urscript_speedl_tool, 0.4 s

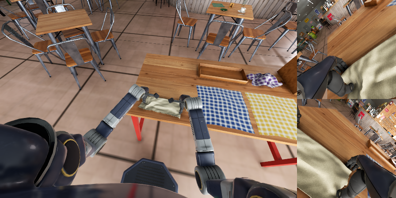R 221 647 402, 0 100 1, 20 -1 98, 75, tips 15 -2 123, 21 88 126, 4 88 125, -13 88 122, -27 87 110. L -23 647 466, 0 100 1, -21 1 -98, 48, tips 15 -18 124, 21 -81 125, 4 -81 125, -12 -82 122, -28 -83 109. Base. Head 12 54. Camera 661, 0 81 58, 100 0 0

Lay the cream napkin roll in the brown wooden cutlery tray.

speedl(in_tool([0.000, 0.000, 0.000, 0.00, 0.00, 0.00]), a=5) # right
rq_move(99) # right
set_thumb([0.001, 0.016, 0.002]) # right
set_index([0.000, 0.000, 0.000]) # right
set_middle([0.000, 0.000, 0.000]) # right
set_ring([0.000, 0.000, 0.000]) # right
set_little([0.000, 0.000, 0.000]) # right
speedl(in_tool([0.000, 0.000, 0.000, 0.00, 0.00, 0.00]), a=5) # left
rq_move(96) # left
set_thumb([0.000, 0.010, 0.002]) # left
set_index([0.000, 0.003, 0.000]) # left
set_middle([0.000, -0.002, 0.001]) # left
set_ring([0.000, 0.000, 0.000]) # left
set_little([0.000, 0.000, 0.000]) # left
set_base([0.000, 0.000, 0.000])
set_head([0.00, 0.00])
